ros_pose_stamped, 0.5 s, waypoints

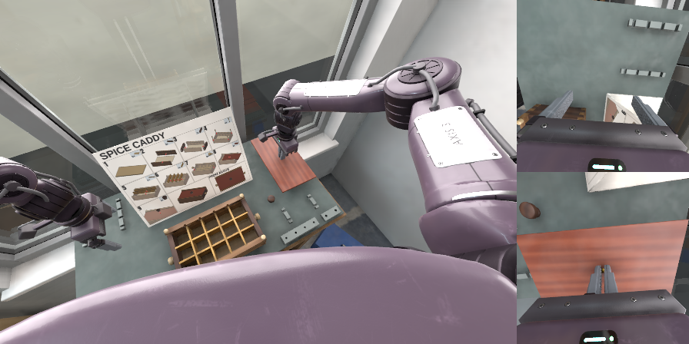R 569 -174 86, 0 0 -100, 95 31 0, 5. L 341 387 149, 0 0 -100, 94 33 0, 110. Base. Camera 126 -9 711, 52 -8 -85, -15 -99 0
right_pose: {position: {x: 0.5690, y: -0.1741, z: 0.0857}, orientation: {x: 0.589, y: 0.808, z: -0.002, w: 0.000}}
right_gripper: {position: 0.0049}
left_pose: {position: {x: 0.3411, y: 0.3868, z: 0.1492}, orientation: {x: 0.577, y: 0.817, z: -0.001, w: 0.001}}
left_gripper: {position: 0.1100}
base: {forward: 0.0000, left: 0.0000, turn_left: 0.000}

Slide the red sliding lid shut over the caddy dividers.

right_pose: {position: {x: 0.5036, y: -0.1717, z: 0.1374}, orientation: {x: 0.786, y: 0.618, z: -0.001, w: 0.002}}
right_gripper: {position: 0.0002}
left_pose: {position: {x: 0.3402, y: 0.3871, z: 0.1494}, orientation: {x: 0.577, y: 0.817, z: -0.001, w: 0.001}}
base: {forward: 0.0000, left: 0.0001, turn_left: 0.000}
